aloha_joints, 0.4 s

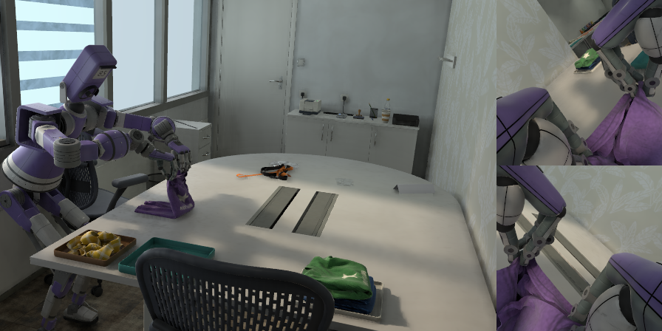R joints 114 41 -84 113 43 -58 56, 583 -30 179, 25 12 -96, 86 43 28, 1, tips 15 33 125, 21 48 125, 8 49 127, -13 47 122. L joints 104 48 -71 115 46 -58 45, 583 85 178, 25 -12 -96, -87 42 -28, 0, tips 15 -39 125, 21 -49 125, 6 -51 126, -13 -47 122. Torso joints 334. Base. Camera 1448 -1882 782, -27 93 -26, 96 29 6
[1.817, 0.846, -1.241, 2.003, 0.798, -1.018, 0.788, 0.00, 0.015, -0.039, 0.125, 0.021, -0.049, 0.125, 0.006, -0.051, 0.126, -0.013, -0.047, 0.122, 1.994, 0.715, -1.459, 1.966, 0.747, -1.009, 0.982, 0.01, 0.015, 0.033, 0.125, 0.021, 0.048, 0.125, 0.008, 0.049, 0.127, -0.013, 0.047, 0.122, 0.334, 0.000, 0.000, 0.000]

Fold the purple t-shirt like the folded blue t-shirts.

[1.817, 0.847, -1.240, 2.010, 0.795, -1.023, 0.792, 0.00, 0.018, -0.070, 0.110, 0.019, -0.033, 0.118, 0.005, -0.040, 0.121, -0.013, -0.047, 0.122, 1.994, 0.718, -1.458, 1.973, 0.746, -1.012, 0.985, 0.00, 0.019, 0.067, 0.110, 0.019, 0.029, 0.116, 0.005, 0.037, 0.120, -0.013, 0.048, 0.122, 0.334, -0.015, 0.000, 0.000]
